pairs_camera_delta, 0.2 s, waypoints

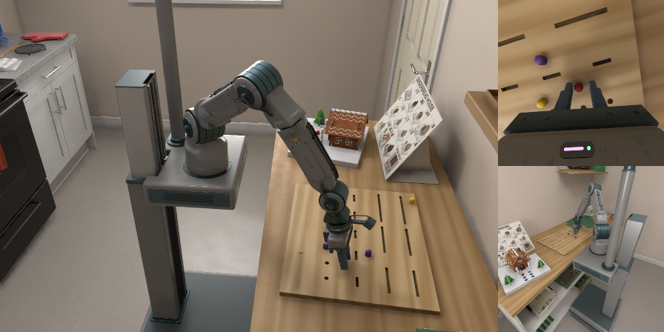R 276 271 1301, 23 86 46, -34 52 -78, 32. Base. Camera 984, -1 -84 -55

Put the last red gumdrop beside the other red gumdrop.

position x=+1 y=+5 z=+3 rotation rx=-0.1 ry=+0.1 rz=+0.0 | base forward=+0 left=+0 turn_left=+0.0
